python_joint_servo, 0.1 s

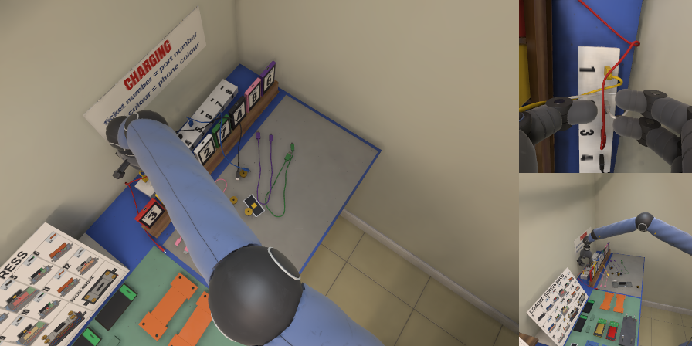R joints -54 141 -48 59 32 46 -164, 679 -1042 936, 10 -10 -99, 71 -69 14, 16, tips 0 -20 159, 15 19 160, -15 19 160. Torso joints 595. Base. Camera 427 -610 1880, -8 -35 -94, -98 19 1
arm.servo_j([-0.937, 2.458, -0.840, 1.033, 0.563, 0.806, -2.868])
arm.gripper.move(0.016)
arm.move_thumb(0.000, -0.020, 0.159)
arm.move_index(0.015, 0.019, 0.160)
arm.move_middle(-0.015, 0.019, 0.160)
torso.move(0.595)
base.move(0.000, 0.000, 0.000)

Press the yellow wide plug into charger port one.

arm.servo_j([-0.953, 2.475, -0.821, 1.039, 0.555, 0.800, -2.852])
arm.move_index(0.015, 0.019, 0.161)
